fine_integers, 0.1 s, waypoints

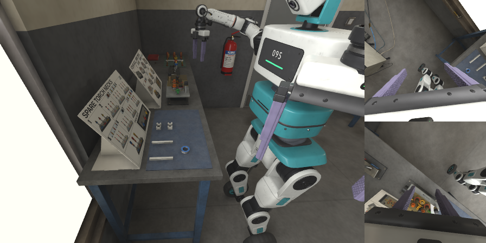R 281 -577 245, 0 0 -100, -44 90 0, 69. L 306 378 323, 0 0 -100, 76 -65 0, 128. Base. Camera 532 523 542, -11 -80 -59, -99 13 1
28067,-57745,24501,-7020,30599,-4,6908,30630,37769,32262,-28541,-13104,-30,12800,0,0,0

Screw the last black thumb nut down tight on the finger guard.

28132,-57792,24461,-6869,30659,34,7308,30641,37703,32267,-28547,-13080,-41,12800,-2,1,4
